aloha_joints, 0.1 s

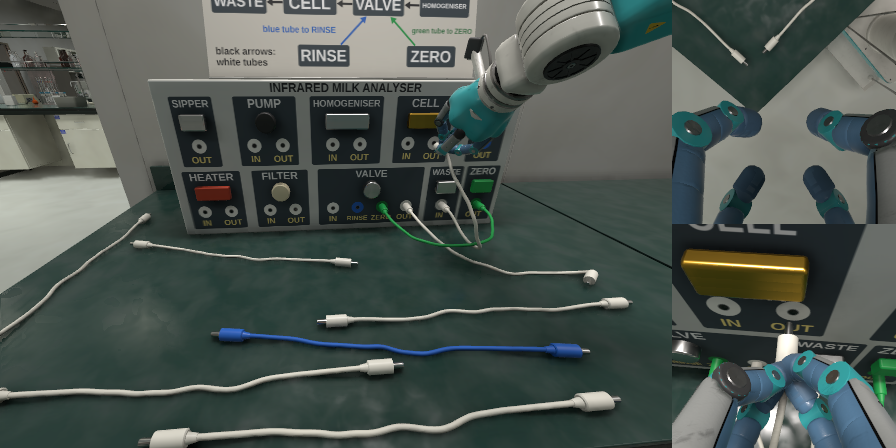R joints 90 59 -97 102 -143 48 42, 634 -230 184, 79 7 -61, -37 -74 -56, 0, tips 0 -2 121, 6 0 124, 0 10 122, -10 0 122. L joints 95 87 -61 125 -60 100 -26, 330 299 338, 0 0 -100, 0 -100 0, 40, tips 0 27 123, 27 0 123, 0 -27 123, -27 0 123. Torso joints 422. Base. Head -5 26. Camera 169 -7 266, 90 -7 -44, -8 -100 0
[1.664, 1.513, -1.058, 2.176, -1.053, 1.753, -0.461, 0.32, 0.000, 0.027, 0.123, 0.027, 0.000, 0.123, 0.000, -0.027, 0.123, -0.027, 0.000, 0.123, 1.567, 1.036, -1.686, 1.779, -2.488, 0.836, 0.730, 0.00, 0.000, -0.002, 0.121, 0.006, 0.000, 0.124, 0.000, 0.010, 0.122, -0.010, 0.000, 0.122, 0.422, 0.000, 0.000, 0.000, -0.079, 0.451]

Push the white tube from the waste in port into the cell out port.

[1.664, 1.513, -1.058, 2.176, -1.053, 1.753, -0.461, 0.32, 0.000, 0.027, 0.123, 0.027, 0.000, 0.123, 0.000, -0.027, 0.123, -0.027, 0.000, 0.123, 1.567, 1.036, -1.686, 1.779, -2.488, 0.836, 0.730, 0.00, 0.000, 0.018, 0.107, -0.027, 0.000, 0.095, 0.000, -0.018, 0.099, 0.018, 0.000, 0.100, 0.422, 0.000, 0.000, 0.000, -0.081, 0.450]
